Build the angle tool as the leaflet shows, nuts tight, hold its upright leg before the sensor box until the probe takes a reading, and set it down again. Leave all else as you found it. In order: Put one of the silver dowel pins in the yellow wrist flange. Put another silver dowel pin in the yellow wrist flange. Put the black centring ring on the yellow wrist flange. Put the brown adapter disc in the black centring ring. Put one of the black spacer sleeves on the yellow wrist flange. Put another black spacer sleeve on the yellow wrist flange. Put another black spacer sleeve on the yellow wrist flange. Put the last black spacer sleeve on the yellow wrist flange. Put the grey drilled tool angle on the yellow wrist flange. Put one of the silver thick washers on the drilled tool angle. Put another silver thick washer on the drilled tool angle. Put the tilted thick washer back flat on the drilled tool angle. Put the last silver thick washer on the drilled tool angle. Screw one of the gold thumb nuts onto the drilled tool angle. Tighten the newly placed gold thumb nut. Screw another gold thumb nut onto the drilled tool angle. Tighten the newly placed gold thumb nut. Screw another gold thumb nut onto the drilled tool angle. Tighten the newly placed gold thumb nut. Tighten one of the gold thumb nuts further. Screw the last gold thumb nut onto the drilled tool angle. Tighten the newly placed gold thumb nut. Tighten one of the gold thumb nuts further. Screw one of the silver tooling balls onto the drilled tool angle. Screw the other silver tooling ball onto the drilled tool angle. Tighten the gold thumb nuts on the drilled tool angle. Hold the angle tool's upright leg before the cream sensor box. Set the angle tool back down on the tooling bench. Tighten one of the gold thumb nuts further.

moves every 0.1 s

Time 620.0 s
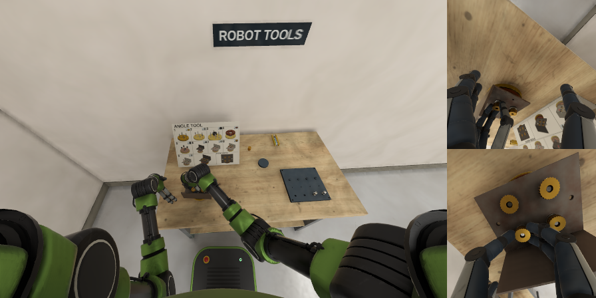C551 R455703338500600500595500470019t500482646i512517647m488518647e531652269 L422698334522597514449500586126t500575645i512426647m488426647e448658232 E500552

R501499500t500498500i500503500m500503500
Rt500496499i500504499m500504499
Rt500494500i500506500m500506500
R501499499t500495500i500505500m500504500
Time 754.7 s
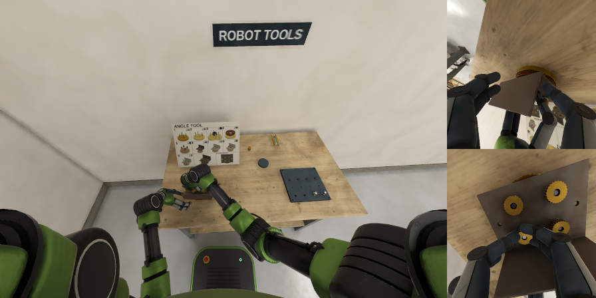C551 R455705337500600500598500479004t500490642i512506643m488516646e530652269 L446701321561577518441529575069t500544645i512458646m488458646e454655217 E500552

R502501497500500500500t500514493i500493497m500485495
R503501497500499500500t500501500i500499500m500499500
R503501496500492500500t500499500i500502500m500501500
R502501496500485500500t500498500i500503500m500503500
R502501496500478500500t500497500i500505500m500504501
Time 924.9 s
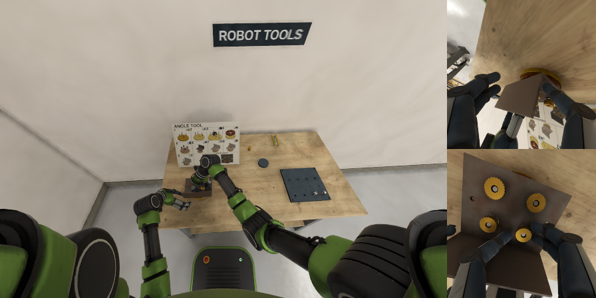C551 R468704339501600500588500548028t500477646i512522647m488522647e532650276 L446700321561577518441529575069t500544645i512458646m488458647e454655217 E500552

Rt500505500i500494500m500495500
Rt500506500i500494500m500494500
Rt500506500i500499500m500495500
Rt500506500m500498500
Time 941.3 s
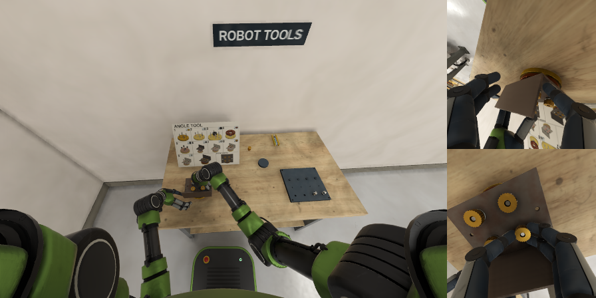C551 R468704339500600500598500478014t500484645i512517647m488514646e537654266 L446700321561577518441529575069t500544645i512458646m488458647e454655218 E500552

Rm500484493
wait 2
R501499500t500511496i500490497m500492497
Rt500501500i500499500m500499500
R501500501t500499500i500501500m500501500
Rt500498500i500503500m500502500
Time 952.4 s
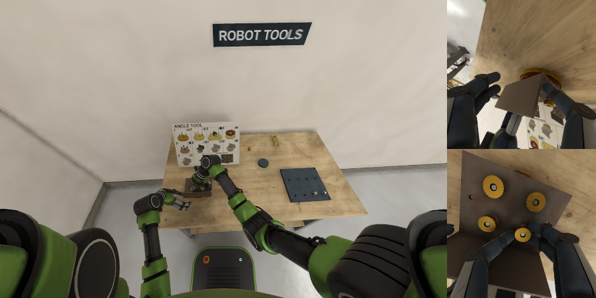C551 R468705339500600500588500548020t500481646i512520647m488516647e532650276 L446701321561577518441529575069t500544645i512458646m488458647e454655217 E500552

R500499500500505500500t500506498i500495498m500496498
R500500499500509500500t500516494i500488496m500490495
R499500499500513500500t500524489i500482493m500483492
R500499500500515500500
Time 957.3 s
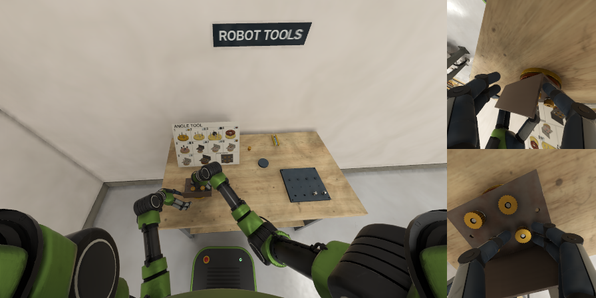C551 R468705340500600500597500477033t500475645i512524646m488525647e537654267 L446700321561577518441529575069t500544645i512458646m488458647e454655217 E500552

R501499498500485500500
R501499498500470500500
R501499498500455500500
R501499498500448501500
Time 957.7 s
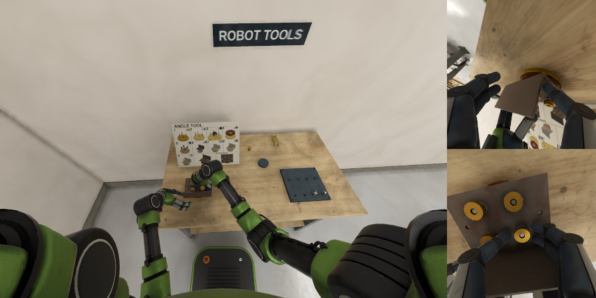C551 R468705340501600500600499503033t500475645i512524646m488525647e536653270 L446700321561577518441529575069t500544645i512458646m488458647e454655218 E500552

R500499498500451501500
R500499498500464501500
R500499498499479500500
hold
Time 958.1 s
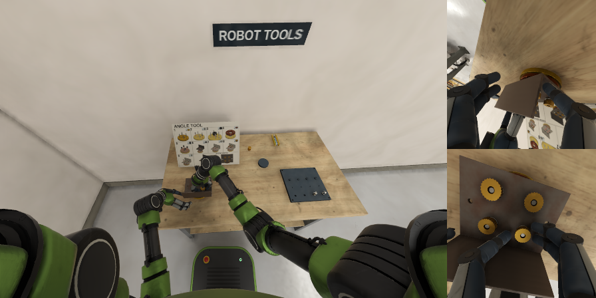C551 R468705339500600501589500546033t500475645i512524646m488525647e533650275 L446701321561577518441529575069t500544645i512458646m488458647e454655217 E500552

R501499499499497500500
hold
hold
Rt500503501i500496500m500496500
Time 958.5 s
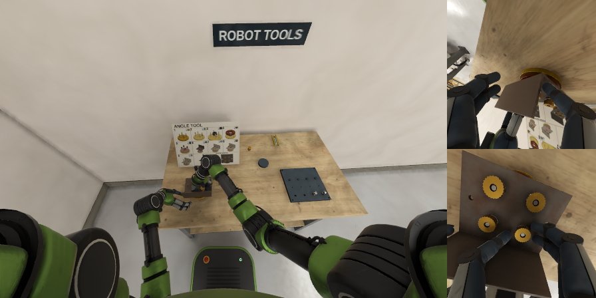C551 R468705339500600500588500548032t500475645i512524646m488524647e532650276 L446700321561577518441529575069t500544645i512458646m488458647e454655217 E500552

Rt500504501i500495500m500495500
Rt500504500m500495500
Rt500506500i500495500m500495500
Rt500506500i500495500m500495500
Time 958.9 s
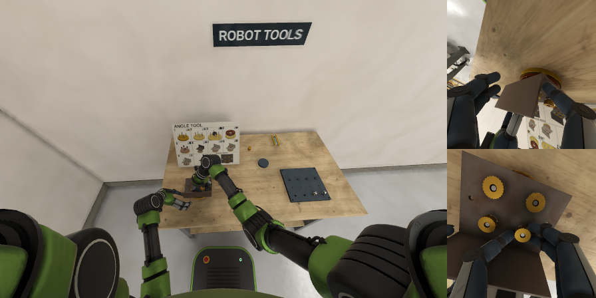C551 R468705339500600500588500548021t500481646i512519647m488518647e532650276 L446700321561577518441529575069t500544645i512458646m488458647e454655217 E500552

Rt500505500i500498500m500495500
Rt500501500i500501500m500495500
Rt500506497i500495498m500496498
Rt500517493i500485495m500488495
Rt500522490i500482493m500484493
hold
R501499499501504500500t500520491
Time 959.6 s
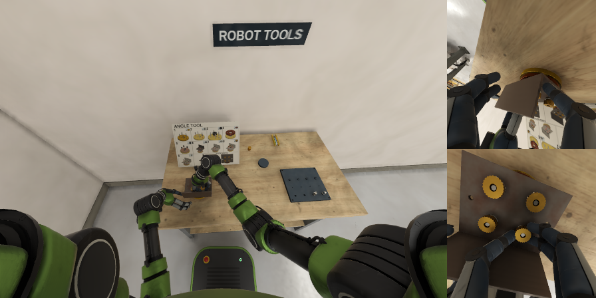C551 R468705339500600499588500548015t500484645i512517646m488515646e532650276 L446701321561577518441529575069t500544645i512458646m488458647e454655217 E500552

R500499499501509500500
R500499499501513500500
R500499499500516500500t500522489i500481492m500483492
R500499499500517500500t500524487i500479491m500481491
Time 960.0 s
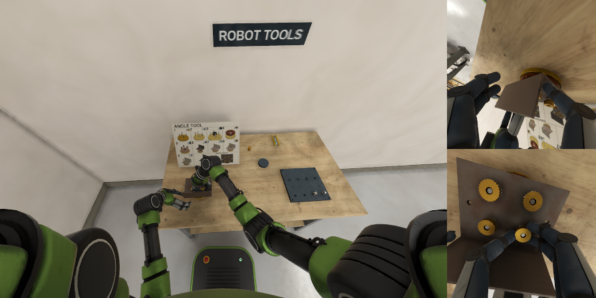C551 R468705339500600500592499538015t500484645i512517646m488515646e533651274 L446700321561577518441529575069t500544645i512458646m488458647e454655217 E500552

R501499499500517500500t500527486i500477490m500479491
R501499499500517500500m500479490
R501499499500515501500m500478490
R502499499500512501500
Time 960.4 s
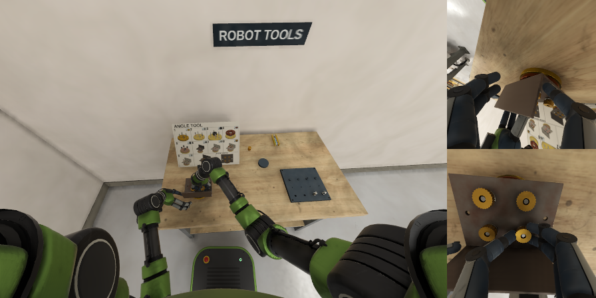C551 R468705339501600500598499522014t500485644i512516646m488516646e534652272 L446701321561577518441529575069t500544645i512458646m488458647e454655217 E500552

hold
hold
hold
hold
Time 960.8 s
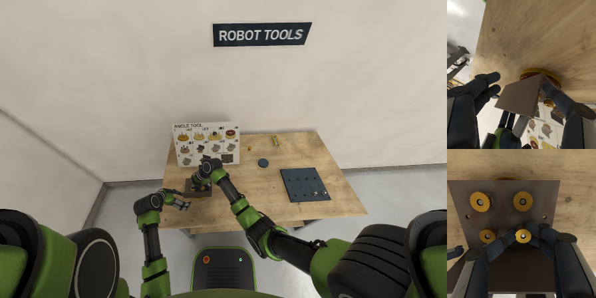C551 R468705339500600500599500516014t500485644i512516646m488516646e535652271 L446701321561577518441529575069t500544645i512458646m488458647e454655217 E500552

R502499498500504500500
R502499498500507500500
R502499498500511500500
R502499498500512500500
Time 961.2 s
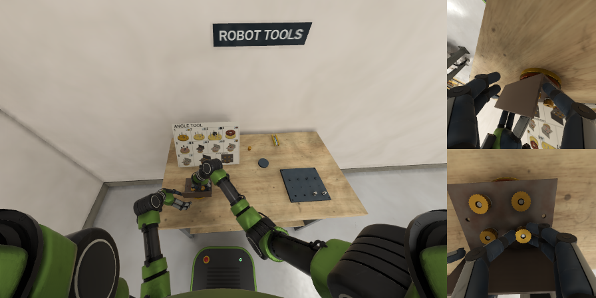C551 R468705339500600500600500509014t500485644i512516646m488516646e535653270 L446701321561577518441529575069t500544645i512458646m488458647e454655217 E500552

R502499499500513500500
R501499499500512500500
R501499499500509500500
hold
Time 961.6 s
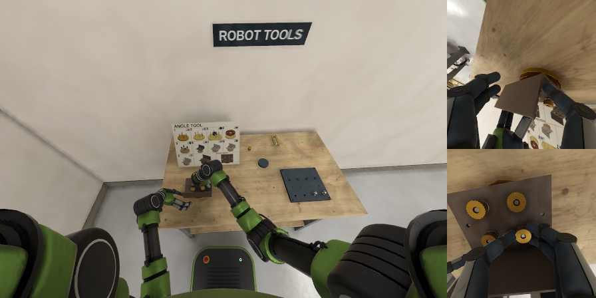C551 R468705339500600500600500498014t500485644i512516646m488516646e536653269 L446700321561577518441529575069t500544645i512458646m488458647e454655217 E500552

hold
hold
hold
R502499499500505500500
R501499499500508500500
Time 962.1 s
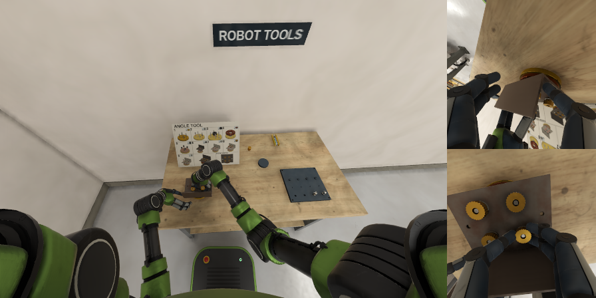C551 R468705339500600500600500496014t500485644i512516646m488516646e536653269 L446701321561577518441529575069t500544645i512458646m488458647e454655217 E500552

R501499499500511500500
R501498499500513500500
R501498499500513501500
R501498499500513501500
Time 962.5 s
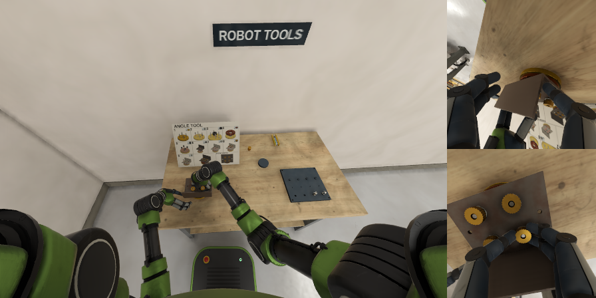C551 R468705340501600500599499486014t500485644i512516646m488516646e537654268 L446701321561577518441529575069t500544645i512458646m488458647e454655217 E500552

hold
Rt500526487m500476489
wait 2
Rt500520491i500484494m500482493
Rt500507497i500494498m500494498
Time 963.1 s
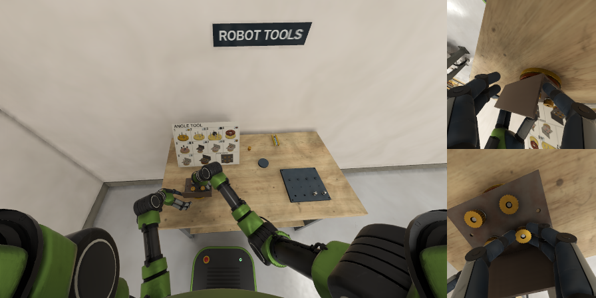C551 R468705340500600500598500479015t500484645i512516646m488516647e537654267 L446700321561577518441529575069t500544645i512458646m488458647e454655217 E500552

R500499498t500499500i500501500m500501500
Rt500498500i500502500m500502500
Rt500497500i500503500m500503500
Rt500497500i500503500m500503500
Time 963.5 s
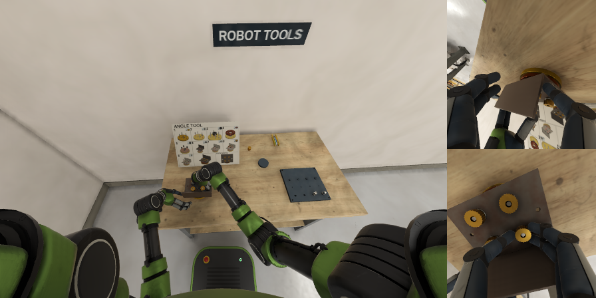C551 R468705339500600500598500478020t500481645i512519647m488519647e537654267 L446700321561577518441529575069t500544645i512458646m488458647e454655217 E500552

Rt500494500i500505500m500505500
hold
Rt500496501i500503500m500503500
hold
R501499499500499500500i500501500
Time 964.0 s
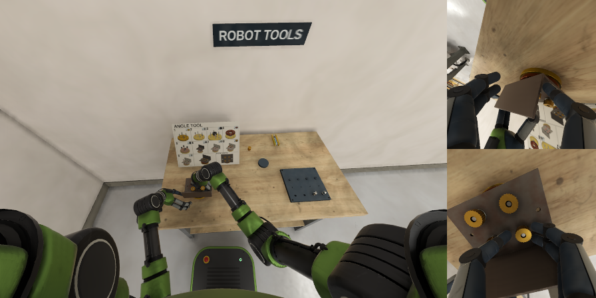C551 R468705339500600500597500478032t500475646i512524647m488524647e537654267 L446701321561577518441529575069t500544645i512458646m488458647e454655217 E500552

R501499499500490500500
R501500499500478500500
R501500498500462500500
R501500498500450500500
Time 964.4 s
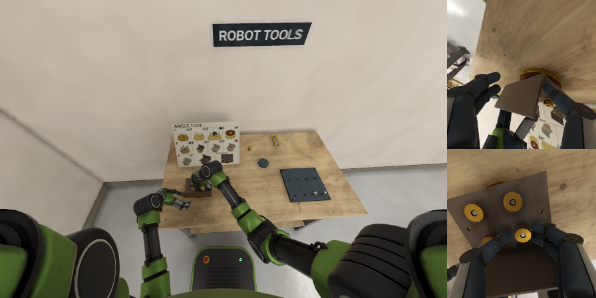C551 R468705339500600500600500496032t500475646i512524647m488524647e536653269 L446700321561577518441529575069t500544645i512458646m488458647e454655218 E500552

R501499498500449500500
R501499498500456501500
R501499499500471501500
hold
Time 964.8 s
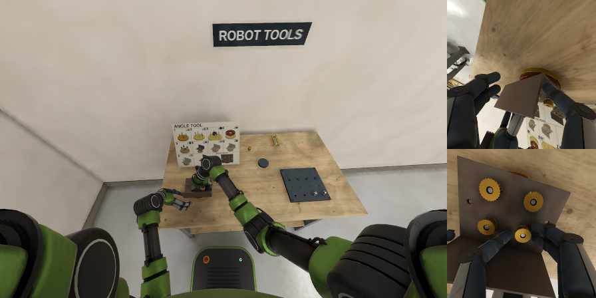C551 R468705339500600500590500544032t500475646i512524647m488524647e533651275 L446701321561577518441529575069t500544645i512458646m488458647e454655217 E500552

hold
hold
R500499499
hold
Rt500506500i500495500m500494500
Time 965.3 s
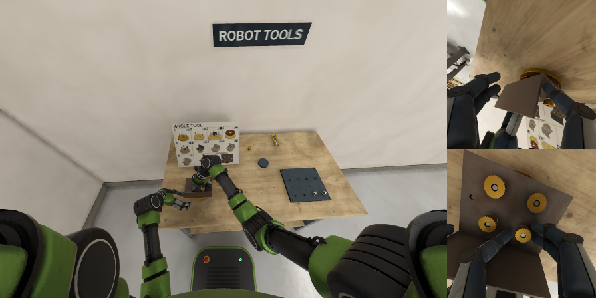C551 R468705339500600500587500549032t500475646i512524647m488524647e532650276 L446700321561577518441529575069t500544645i512458646m488458647e454655217 E500552

hold
Rt500506500i500495500m500494500
Rt500506500i500495500m500494500
Rt500506500i500495500m500494500
